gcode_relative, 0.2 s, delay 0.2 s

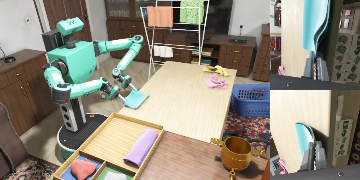R 564 -98 818, 75 15 -65, -63 -13 -76, 4. L 557 83 814, 87 -15 -48, -47 8 -88, 4. Base. Camera 1294 -1180 1668, -43 75 -51, 88 47 -7

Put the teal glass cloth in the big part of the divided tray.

T1 G91 G1 X13.1 Y0.8 Z27.8 A-0.4 B3.0 C0.1 S5.9
T2 G91 G1 X14.4 Y0.9 Z28.9 A0.9 B5.4 C0.1 S0.0
